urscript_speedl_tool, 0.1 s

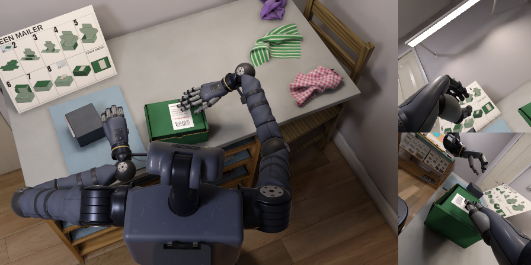R 26 1440 966, -22 97 -7, -96 -23 -19, 30, tips 56 104 74, 27 143 97, 5 154 102, -18 144 98, -40 123 85. L -274 1311 860, -21 51 84, 12 86 -49, 18, tips 15 -30 124, 21 -63 125, 4 -63 125, -13 -64 122, -27 -66 110. Base. Camera 2307, 0 86 52, 100 0 0

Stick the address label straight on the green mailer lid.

speedl(in_tool([-0.003, -0.001, 0.077, 0.02, 0.03, -0.01]), a=5) # right
rq_move(176) # right
set_thumb([0.000, 0.000, 0.000]) # right
set_index([0.000, 0.000, 0.000]) # right
set_middle([0.000, 0.000, 0.000]) # right
set_ring([0.000, 0.000, 0.000]) # right
set_little([0.000, 0.000, 0.000]) # right
speedl(in_tool([0.000, 0.000, 0.000, 0.00, 0.00, 0.00]), a=5) # left
rq_move(208) # left
set_thumb([0.000, 0.000, 0.000]) # left
set_index([0.000, 0.000, 0.000]) # left
set_middle([0.000, 0.000, 0.000]) # left
set_ring([0.000, 0.000, 0.000]) # left
set_little([0.000, 0.000, 0.000]) # left
set_base([0.000, 0.000, 0.00])
